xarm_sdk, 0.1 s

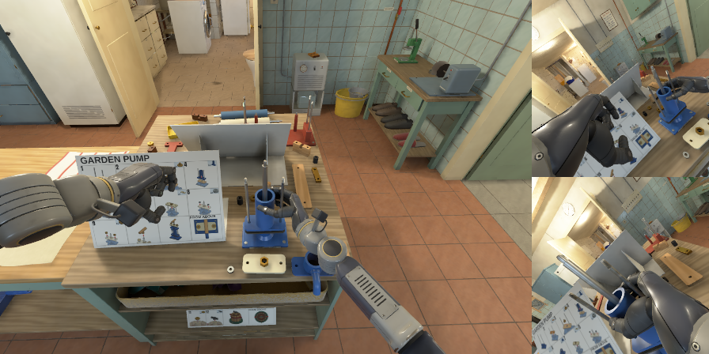R 589 4 182, 33 94 -11, 94 -34 0, 51, tips 13 20 124, 20 85 126, 2 86 125, -13 86 122, -28 89 109. L 458 204 328, 26 -17 -95, -93 23 -29, 20, tips 17 -23 106, 17 -72 108, 6 -43 74, -10 -40 66, -21 -39 60. Base. Head 0 43. Camera 119 1 715, 73 0 -68, 0 -100 0
right.set_servo_cartesian([589.3, 3.8, 181.9, -179.6, -83.7, 70.0])
right.set_gripper_position(449)
right.move_thumb(13.4, 19.7, 124.2)
right.move_index(19.5, 85.1, 125.5)
right.move_middle(2.4, 85.6, 125.3)
right.move_ring(-12.9, 85.7, 121.6)
right.move_little(-28.0, 88.7, 109.3)
left.set_servo_cartesian([458.2, 203.7, 327.9, -162.9, -5.9, -105.6])
left.set_gripper_position(175)
left.move_thumb(17.1, -22.7, 105.8)
left.move_index(16.8, -71.6, 107.7)
left.move_middle(6.2, -43.5, 74.3)
left.move_ring(-10.0, -40.1, 66.4)
left.move_little(-21.4, -39.1, 59.7)
base.move(0.0, 0.0, 0.0)
head.move(0.1, 43.0)

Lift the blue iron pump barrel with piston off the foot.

right.set_servo_cartesian([588.3, 2.7, 224.1, -180.6, -84.3, 70.9])
right.set_gripper_position(318)
right.move_thumb(20.0, 65.0, 104.8)
right.move_index(20.6, 61.2, 121.9)
right.move_middle(4.5, 68.8, 122.2)
right.move_ring(-11.8, 78.7, 121.6)
right.move_little(-27.0, 88.0, 109.2)
left.set_servo_cartesian([456.7, 202.9, 328.8, -162.8, -5.9, -105.6])
left.set_gripper_position(178)
left.move_thumb(17.1, -21.8, 106.0)
left.move_index(16.8, -71.4, 107.8)
left.move_middle(6.2, -43.5, 74.4)
left.move_ring(-10.0, -40.1, 66.5)
left.move_little(-21.2, -39.1, 59.7)
base.move(0.1, 0.0, 0.0)
